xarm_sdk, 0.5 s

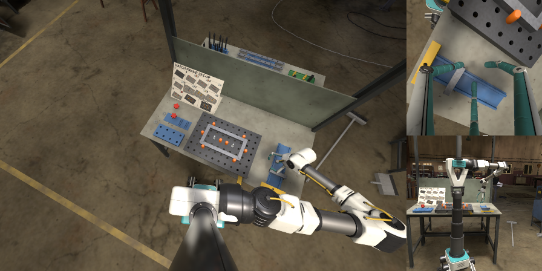R 298 -451 937, 6 18 -98, 96 -28 1, 58, tips 0 -36 200, 31 18 199, -31 18 199. Base. Camera 27 -6 2039, 36 4 -93, 11 -99 -1
arm.set_servo_cartesian([298.1, -450.9, 937.4, 179.3, -10.8, 73.8])
arm.set_gripper_position(283)
arm.move_thumb(0.0, -35.6, 199.7)
arm.move_index(30.7, 17.6, 199.1)
arm.move_middle(-30.9, 17.7, 199.3)
base.move(0.0, 0.0, 0.0)

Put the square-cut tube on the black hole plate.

arm.set_servo_cartesian([254.9, -544.0, 919.9, 179.7, -11.5, 71.3])
arm.set_gripper_position(293)
arm.move_thumb(0.0, -36.6, 199.7)
arm.move_index(31.4, 18.1, 199.1)
arm.move_middle(-31.1, 17.6, 199.3)
